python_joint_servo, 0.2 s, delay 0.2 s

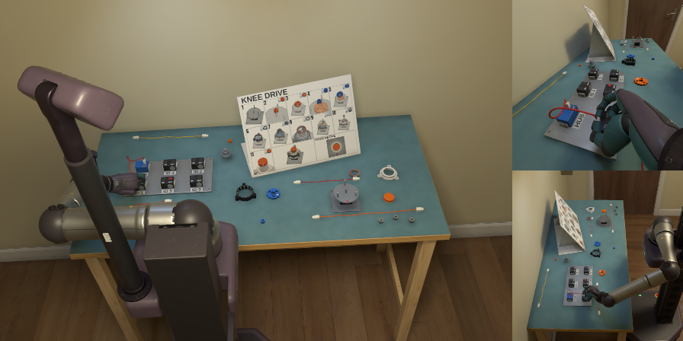R joints -88 90 -59 78 16 51 157, 521 290 43, 67 -3 -74, -1 -100 4, 0, tips 18 36 106, 21 55 108, 7 45 63, -10 43 56, -22 41 51. Torso joints 794. Base. Camera -791 -227 1429, 69 4 -72, -1 -100 -7
arm.servo_j([-1.529, 1.569, -1.034, 1.367, 0.271, 0.890, 2.746])
arm.gripper.move(0.000)
arm.move_thumb(0.018, 0.036, 0.106)
arm.move_index(0.021, 0.055, 0.108)
arm.move_middle(0.007, 0.045, 0.063)
arm.move_ring(-0.010, 0.043, 0.056)
arm.move_little(-0.022, 0.041, 0.051)
torso.move(0.794)
base.move(0.000, 0.000, 0.000)

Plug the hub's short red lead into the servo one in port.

arm.servo_j([-1.527, 1.572, -1.033, 1.364, 0.272, 0.890, 2.748])
arm.move_thumb(0.018, 0.047, 0.100)
arm.move_index(0.021, 0.043, 0.101)
arm.move_little(-0.021, 0.041, 0.051)
